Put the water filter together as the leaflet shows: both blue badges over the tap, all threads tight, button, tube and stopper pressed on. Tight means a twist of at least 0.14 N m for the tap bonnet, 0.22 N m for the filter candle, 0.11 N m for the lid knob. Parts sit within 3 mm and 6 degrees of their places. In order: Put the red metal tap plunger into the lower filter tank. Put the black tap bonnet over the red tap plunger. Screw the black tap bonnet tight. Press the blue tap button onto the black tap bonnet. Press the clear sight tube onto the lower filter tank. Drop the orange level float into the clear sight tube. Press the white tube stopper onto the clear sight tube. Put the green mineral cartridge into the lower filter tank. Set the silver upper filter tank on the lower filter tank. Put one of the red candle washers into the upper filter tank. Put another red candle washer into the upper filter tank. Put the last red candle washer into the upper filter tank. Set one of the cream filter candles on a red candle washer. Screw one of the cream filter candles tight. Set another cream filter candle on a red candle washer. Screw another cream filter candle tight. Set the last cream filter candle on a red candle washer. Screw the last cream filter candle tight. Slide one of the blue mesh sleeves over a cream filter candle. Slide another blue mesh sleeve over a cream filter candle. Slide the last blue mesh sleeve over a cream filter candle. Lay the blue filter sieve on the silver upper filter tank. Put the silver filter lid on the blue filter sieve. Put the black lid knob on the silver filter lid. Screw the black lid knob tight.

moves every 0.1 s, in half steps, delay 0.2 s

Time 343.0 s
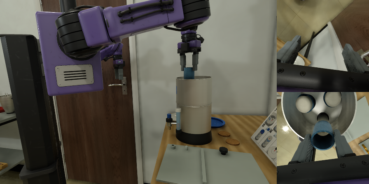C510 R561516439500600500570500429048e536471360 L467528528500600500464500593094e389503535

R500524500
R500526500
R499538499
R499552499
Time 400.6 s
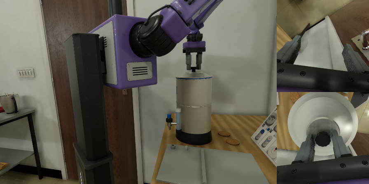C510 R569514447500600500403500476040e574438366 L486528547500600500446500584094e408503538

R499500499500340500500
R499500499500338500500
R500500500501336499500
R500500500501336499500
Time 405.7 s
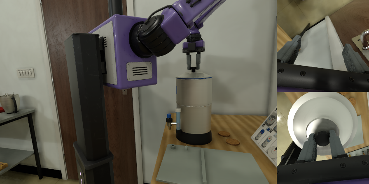C510 R569515447500600499574500432031e576441366 L486528546500600500446500584094e408503538

R503502500500664500500
R501502499500664500500
R501502499500664500500
R501502499500662500500
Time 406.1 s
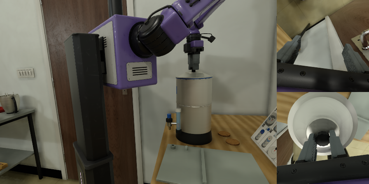C510 R569515447499600500497500400031e575441366 L486528547500600500446500584094e408503538

R500502500500662500500
R500502500500660500500e490486504
R500502500500650500500
R500502500500630500500
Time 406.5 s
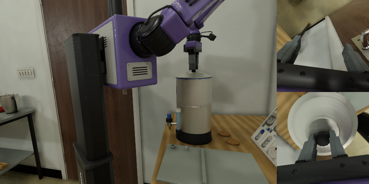C510 R569515447499600500423500436031e574439366 L486528547500600500446500584094e408503538

R500502500500590500500
R500502500500552500514
R500502500500522500509
hold
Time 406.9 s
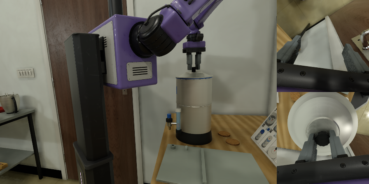C510 R569515448500600500400500496031e573438366 L486528546500600500446500584094e408503538

hold
R500500500500494500500
R500498500500470500500
R500498500500438500500
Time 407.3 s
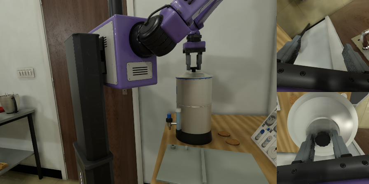C510 R569515448500600500400500502040e573438366 L486528546500600500446500584094e408503538

R500498500500404500500
R500498500500378500500
R500498500500364500500
R499500499500356500500
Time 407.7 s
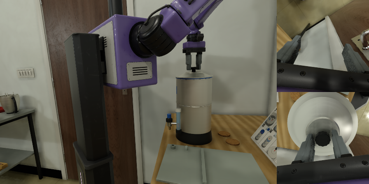C510 R569515448500600500404500471040e574438366 L486528546500600500446500584094e408503538

R500500497500354500500
R500500500501352499500
R500500500501352499500
R500500500500354500500
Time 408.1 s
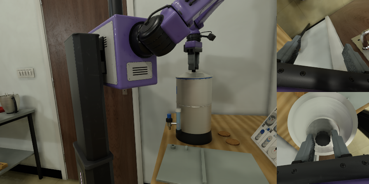C510 R569515447499600500449500414040e575440366 L486528546500600500446500584094e408503538

R500500500500354500500
R501500499500354500500
R500500500500352500500
R500500500500354500500
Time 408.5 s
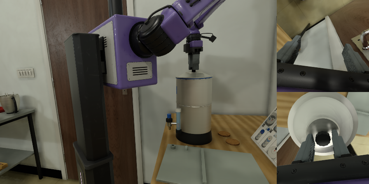C510 R569515447500600500523500403040e576441366 L486528546500600500446500584094e408503538

R500500500500366500500
R500500500500384500500
R500500500500420500500
R500500500500454500489
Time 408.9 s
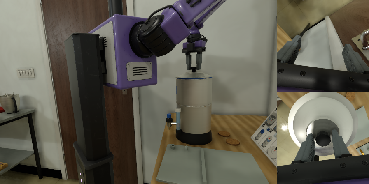C510 R569515447500600500583500444040e576442366 L486528546500600500446500584094e408503538

hold
hold
R500500500500498500496
hold
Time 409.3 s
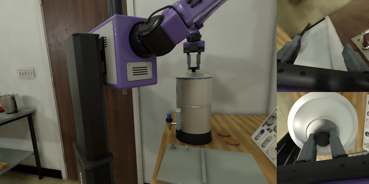C510 R569515447500600500595500469031e577442366 L486528546500600500446500584094e408503538

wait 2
R500500500500530500500
R500502500500562500500
R500502500500600500500
R500504500500622500500
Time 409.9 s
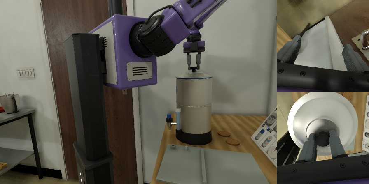C510 R569515447500600499593500464031e577442366 L486528546500600500446500584094e408503538

R500504500500636500500e494492500
R500504500500642500500
R500506500500644500500
R500506500500646500500
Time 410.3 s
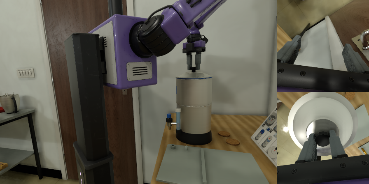C510 R569515447500600500555500417031e576441366 L486528546500600500446500584094e408503538

R500506500500646500500
R500506500500644500500
R500506500500634500500
R500506500500620500500
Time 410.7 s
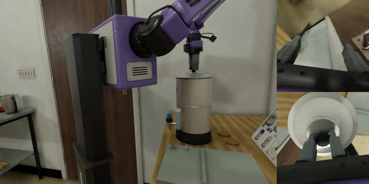C510 R569515447500600500483500401031e575440366 L486528546500600500446500584094e408503538

R500506500500602500500
R500506500500588500500
R500506500500580500500
R500506500500576500500
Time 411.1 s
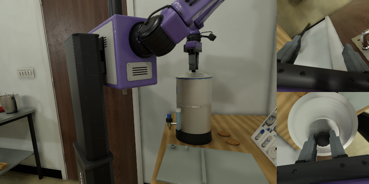C510 R569515447500600500428500430031e575440366 L486528546500600500446500584094e408503538

R500506500500576500500
R500506500500576500500
R500506500500576500500
R500506500500572500500
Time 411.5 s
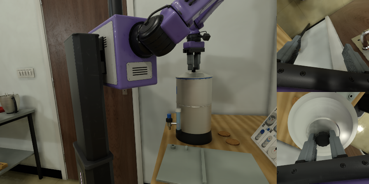C510 R569515447500600500407500464031e574439366 L486528546500600500446500584094e408503538

R500506500500554500500
hold
hold
hold
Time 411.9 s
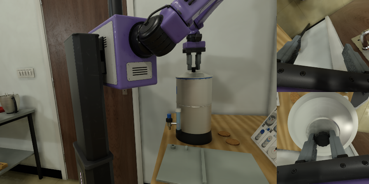C510 R569515447500600500400500498031e574439366 L486528546500600500446500584094e408503538

hold
hold
R500502500500500500515
R500500500500500500509
hold
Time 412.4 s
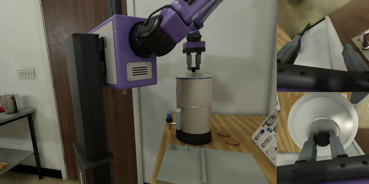C510 R569515447500600500400500502031e574439366 L486528546500600500446500584094e408503538

hold
hold
hold
hold
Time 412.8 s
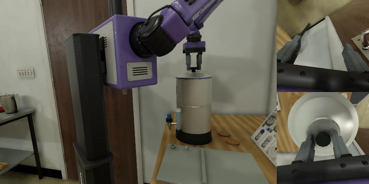C510 R569515447500600500400500502040e574439366 L486528546500600500446500584094e408503538

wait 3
R500474500
R497450500500496500500
R490440504500472500500
R480448508500442500500
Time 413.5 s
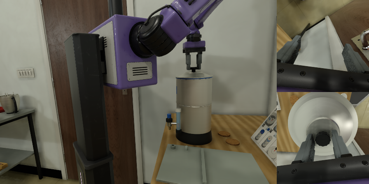C510 R569512447500600500400500501040e573438366 L486528547500600500446500584094e408503538

R470466512499412501500
R465480515499392501530
R462490518500382500500
R459494518500378500500
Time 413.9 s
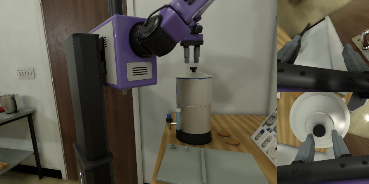C510 R566506449500600500406500466058e572436366 L486528546500600500446500584094e408503538

R459496518500376500500
R457498517500374500500
R459498518500374500500
R459500518500374500500
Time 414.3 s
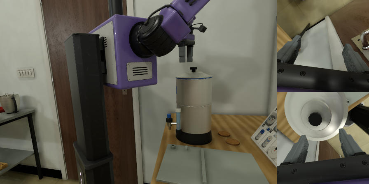C510 R560505452500600500445500416070e572436370 L486528546500600500446500584094e408503538

R459500518500376500500
R459500518500376500500
R459500518500376500500
R459500518501376501500
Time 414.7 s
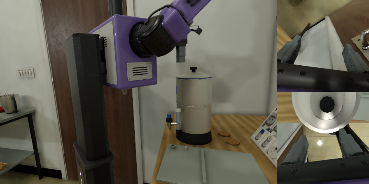C510 R553505454500600499508499400070e573436374 L486528547500600500446500584094e408503538

R459502518501376501500
R459502518501376501500
R459502518500376500500
R459500518500376500500
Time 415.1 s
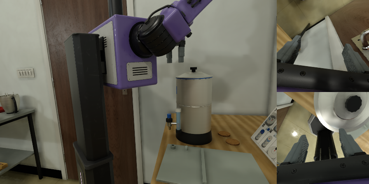C510 R547505457500600500567500426070e574437379 L486528546500600500446500584094e408503538

R457500519500376500500e497496534
R459500518500374500500
R459500518500374500500
R459500518500374500500
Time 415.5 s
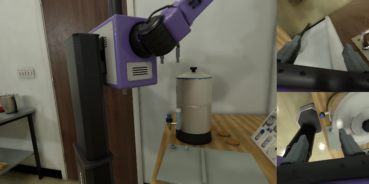C510 R541505460500600500598500482070e573436384 L486528547500600500446500584094e408503538

R459498518500376500500
R459498518500378500500
R463494517499390501500
R469492514499408501500
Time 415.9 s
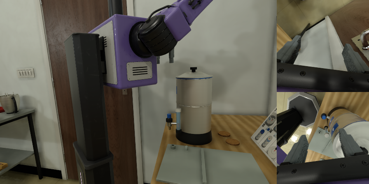C510 R534505463501600500589499546070e573437390 L486528546500600500446500584094e408503538

R480492508501438501500
R490494504501466501500
hold
hold
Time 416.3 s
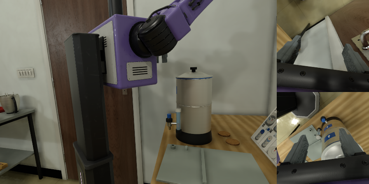C510 R531504465500600500564500577070e572437393 L486528547500600500446500584094e408503538

hold
hold
hold
hold
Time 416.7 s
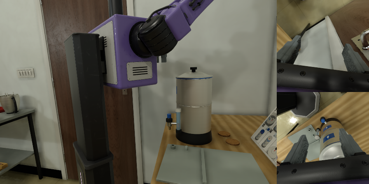C510 R531504465500600500562500578070e573437393 L486528546500600500446500584094e408503538

hold
hold
hold
hold
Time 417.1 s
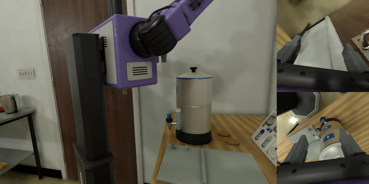C510 R531504465500600500562500578070e573437393 L486528546500600500446500584094e408503538

hold
hold
hold
hold
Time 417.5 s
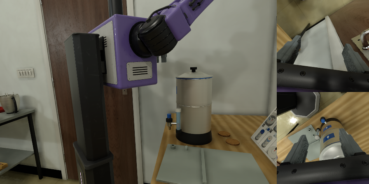C510 R531504465500600500562500578070e573437393 L486528546500600500446500584094e408503538

done
